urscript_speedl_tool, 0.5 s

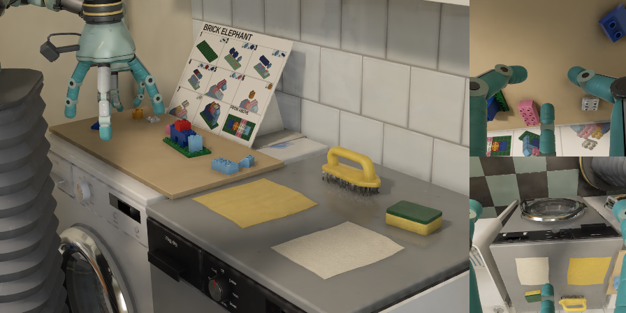R -204 346 1179, 0 100 0, -4 0 100, 142, tips 0 -82 147, 71 41 147, -71 41 147. L -316 561 2030, 7 100 -5, -78 9 62, 51, tips 0 33 146, 29 -17 147, -29 -17 147. Base. Camera 664, -1 34 94, 100 3 0

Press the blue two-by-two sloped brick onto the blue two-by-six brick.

speedl(in_tool([0.000, 0.000, 0.000, 0.00, 0.00, 0.00]), a=5) # right
rq_move(0) # right
set_thumb([0.000, 0.000, 0.000]) # right
set_index([0.000, 0.000, 0.000]) # right
set_middle([0.000, 0.000, 0.000]) # right
speedl(in_tool([0.002, 0.159, 0.049, 0.03, -0.03, -0.30]), a=5) # left
rq_move(163) # left
set_thumb([0.000, 0.000, 0.000]) # left
set_index([0.000, 0.000, 0.000]) # left
set_middle([0.000, 0.000, 0.000]) # left
set_base([0.000, 0.000, 0.000])
